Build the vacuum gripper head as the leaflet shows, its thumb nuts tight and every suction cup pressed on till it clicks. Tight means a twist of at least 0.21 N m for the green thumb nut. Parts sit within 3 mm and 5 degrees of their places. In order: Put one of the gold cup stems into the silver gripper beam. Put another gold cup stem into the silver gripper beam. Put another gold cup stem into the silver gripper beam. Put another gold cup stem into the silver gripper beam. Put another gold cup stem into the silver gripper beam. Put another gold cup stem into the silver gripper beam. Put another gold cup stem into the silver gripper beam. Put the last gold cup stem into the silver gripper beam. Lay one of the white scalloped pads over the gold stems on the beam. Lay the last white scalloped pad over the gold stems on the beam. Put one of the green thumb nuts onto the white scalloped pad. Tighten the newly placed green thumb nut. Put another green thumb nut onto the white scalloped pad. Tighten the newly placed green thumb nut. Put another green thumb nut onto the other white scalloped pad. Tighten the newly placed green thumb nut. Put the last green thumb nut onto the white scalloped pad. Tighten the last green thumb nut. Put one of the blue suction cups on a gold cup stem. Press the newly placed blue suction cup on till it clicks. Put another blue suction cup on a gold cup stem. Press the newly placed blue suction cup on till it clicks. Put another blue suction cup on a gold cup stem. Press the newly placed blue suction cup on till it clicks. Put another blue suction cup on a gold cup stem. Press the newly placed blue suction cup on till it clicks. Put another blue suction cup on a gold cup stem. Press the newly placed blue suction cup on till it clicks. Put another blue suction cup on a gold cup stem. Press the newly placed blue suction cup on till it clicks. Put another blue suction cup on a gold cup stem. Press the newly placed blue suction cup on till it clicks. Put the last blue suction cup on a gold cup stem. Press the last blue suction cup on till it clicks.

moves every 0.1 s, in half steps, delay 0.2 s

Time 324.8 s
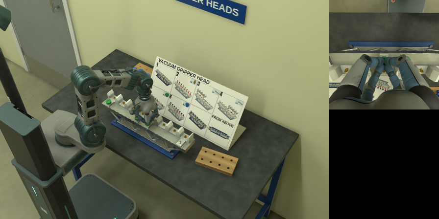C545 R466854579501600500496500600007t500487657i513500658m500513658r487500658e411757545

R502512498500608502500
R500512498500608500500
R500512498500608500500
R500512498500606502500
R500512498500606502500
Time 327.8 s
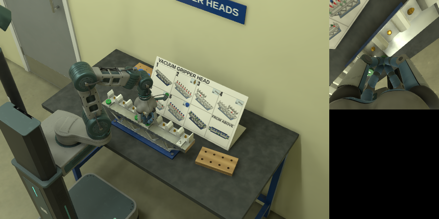C545 R466853579500600500446500416007t500487658i513500658m500513658r486500658e407757551

R500500500500396500500e509500485
R500500500500396500500e509500485
R500500500500396500500e506500489
R500500500500396500500
R500500500500396500500
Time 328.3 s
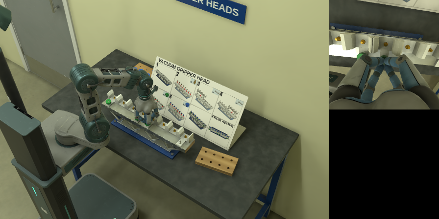C545 R466853579500600500534500406008t500487658i513500658m500513658r487500658e409756548

R500500500500396500500
R500500500500396500500
R502500502500396500500
R500500500500396500500
R500500500500396500500
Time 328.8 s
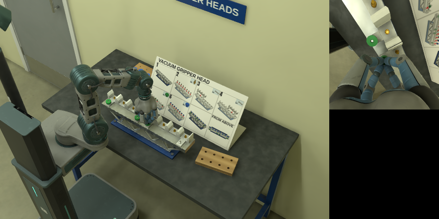C545 R466853579500600500596500472008t500487658i513500658m500514658r487500658e409756546

R500500500498396500500
R500502500498396500500
R500502500500396500500
R500500500500396500500
R500500500500396500500
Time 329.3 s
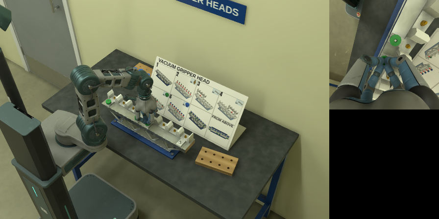C545 R466853579500600500579500562008t500487658i513500658m500514658r487500658e410757546

R500500500498396500500
R500500500498396500500
R500500500500396500500
R500500500500396500500
R500500500500396500500
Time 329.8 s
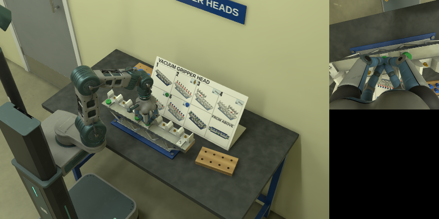C545 R466853579500600500496500600008t500487658i513500658m500514658r487500658e410757545

R500500502500396500500
R500500500500396500500
R500500500498396500500
R500500500500396500500
R500500500500400500500
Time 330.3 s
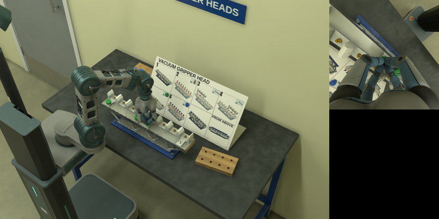C545 R466853579500600500417500555008t500487658i513500658m500514658r487500658e411757545

R500500500500416498500
R500500500500436498500
R498504500500464500500
R500508500e505504495
R500510500
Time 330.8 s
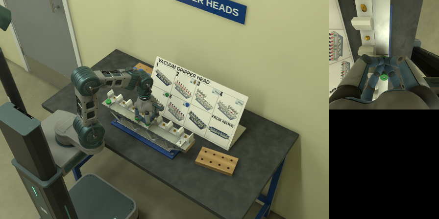C545 R466853579500600500401500488008t500487658i513500658m500514658r487500658e411757544

R500510500500504500500m500499500
R500512500500524500500
R500512500500548500500i501500500
R500512500500576500500
R500512500500596502500
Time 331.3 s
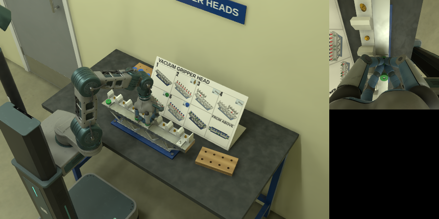C545 R466854579501600500400501493007t500487657i513500657m500513657r487500657e411757544

R500512500500604500500
R500512500500606500500
R502512500500606500500
R502512500500606502500
R502512498500606502500
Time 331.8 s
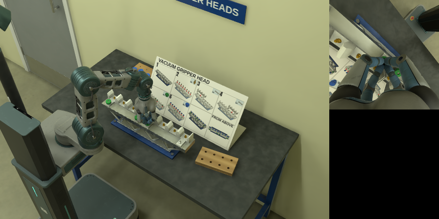C545 R466854579501600500422500563007t500487657i513500657m500513657r487500657e411757544

R502510498500608500500
R500510498500608500500
R500510498500606502500e506502501
R500510498500606502500i500500501e506502501
R500510498500608500500e506500503
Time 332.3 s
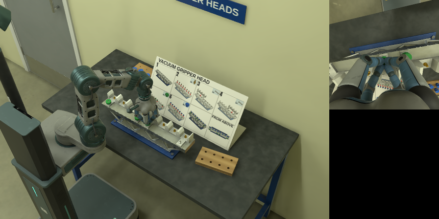C545 R466854579501600500515499599006t500487657i513500657m500513657r487500657e411757545

R500510498500608500500e503500505
R500510498500606502500t500499501r500500501
R500510498500606502500
R500510498500606500500
R500510498500608500500
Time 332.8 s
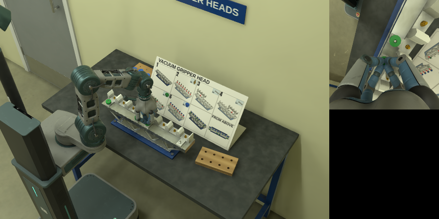C545 R466854579500600500589500546006t500487657i513500658m500513657r487500657e411757545

R500510498500608502500
R500510498500606502500
R500510498498606500500r499500500e503500505
R500510498498606500500
R500510498500608500500t500498500
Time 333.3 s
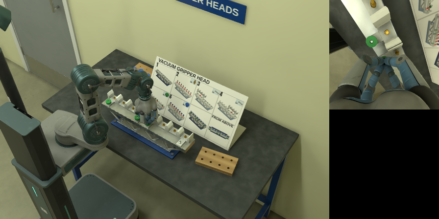C545 R466854579500600500589500455007t500487658i513500658m500513658r488500658e410757547

R500510498500608500500r499500500
R500510498500606500500
R500510498500606502500i501500500
R500510498500606502500m500501500
R500510500500608500500e501500506
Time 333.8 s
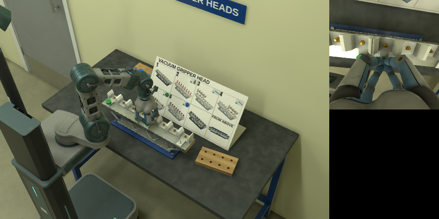C545 R466854579501600500516500401007t500486657i512500658m500513657r487500657e409756549

R498510500500604500500t500500501
R500510500500588500500
R500510500498566502500
R498510498498538502500
R498510498
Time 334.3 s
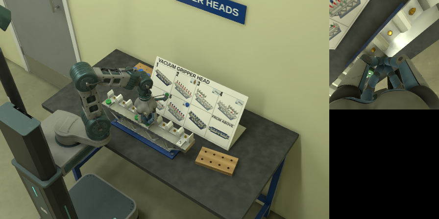C545 R466854579501600501436501423007t500487657i513500657m500513657r487500657e408756551

Ri501500501
Rm500500501r500500501
hold
R498506498
R498498498
R498494500500490500500
R500496500500468500500
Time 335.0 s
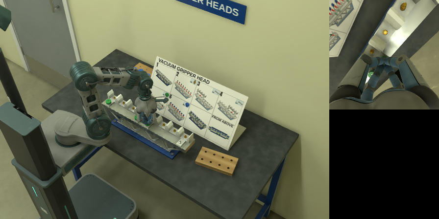C545 R466854579500600500428500430007t500487658i513500658m500513658r487500658e408756551

R500498500500440500500t500501499i500500499m500500499r500500499
R500500500500416500500
R500500500500402500500
R500500500500396500500
R500500500500396500500e509500485
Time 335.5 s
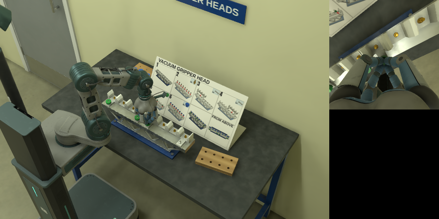C545 R466853579500600500469500405007t500487657i513500657m500513657r487500657e408756550

R500500500500396500500
R500500498500396500500
R502500500500396500500
R500502502500396500500
R500502500500396500500
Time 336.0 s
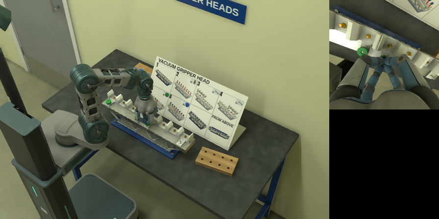C545 R466853579500600500551500414007t500487657i513500657m500513657r487500657e409756547

R500500500500396500500
R500500500500396500500
R500500500500396500500
R500500500500396500500
R500500500498396500500
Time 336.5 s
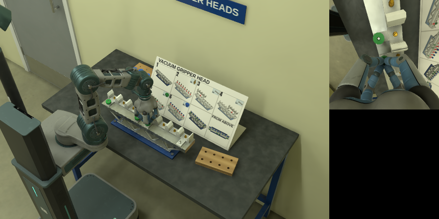C545 R466853579500600500600500501007t500487657i513500657m500513657r487500657e410756546

R500500500498396500500
R500500500500396500500
R500500500500396500500
R500500500500398500500
R500500502500396500500
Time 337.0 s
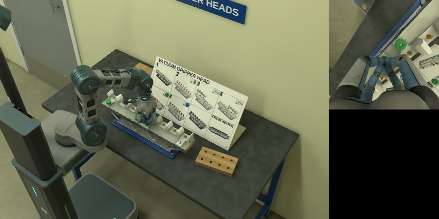C545 R466853579500600500558500581007t500487657i513500657m500513657r487500657e410757546

R500500500498396500500
R500500500498396500500
R500500500500396500500
R500500500500396500500e504504491
R500500500500396500500
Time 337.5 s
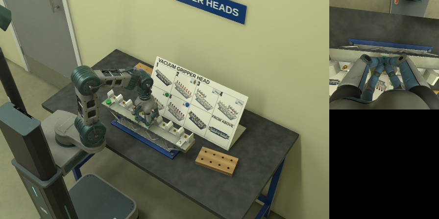C545 R466853579500600500468500595007t500487657i513500657m500513657r487500657e411757545

R498500500500396500500
R500500502500396500500
R500500500500396500500
R498498498500408500500
R500500498500426500500
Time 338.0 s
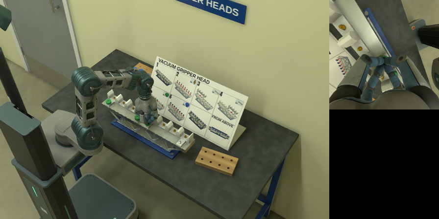C545 R466853579500600500405500530007t500487657i513500657m500513657r487500657e411757544

R500502500500450500500
R500506500500476498500
R500510500
R500512500500500500500
R500510502500514500500
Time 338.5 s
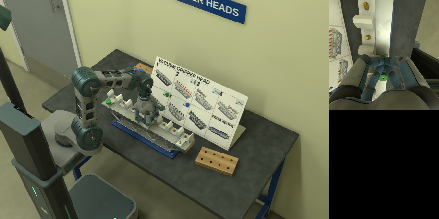C545 R466854579500600500402500482007t500487657i513500657m500513657r487500657e411757544

R500510502500536502500
R500510500500562502500m500500501r500500501
R500510500500586500500
R500510500500600500500t500499501
R500510500500606502500m500500501
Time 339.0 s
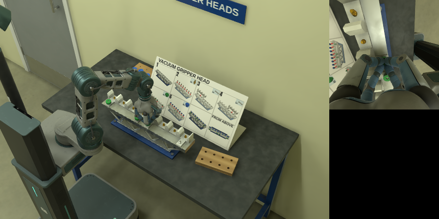C545 R466854579500600500401500513007t500487657i513500657m500513657r487500657e412757544

R502510500500606502500
R500510500500606502500e506504501
R500510500500606500500r499500501
R500510498500606500500
R502510498500608502500
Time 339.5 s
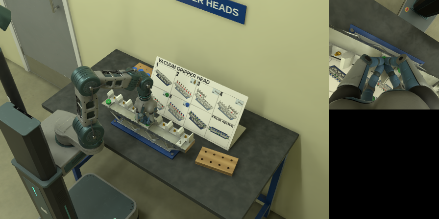C545 R466854579500600501451500587006t500487657i514500657m500513657r488500657e411757544

R502510498500608502500
R500510498500606502500
R500510498500606502500m500501501r498500501
R500510498500606502500
R500510498500606502500t500499501
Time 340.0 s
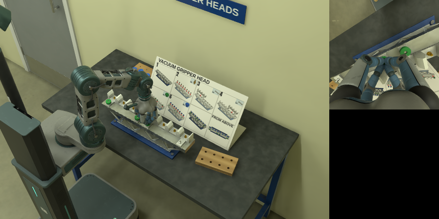C545 R466854579501600501542499591006t500487657i514500657m500512658r488500657e411757545

R500510498500608502500e506500501
R500510498500608502500r497500501
R501510496500606500500
R501510496500606500500m500502500
R499510496500606500500
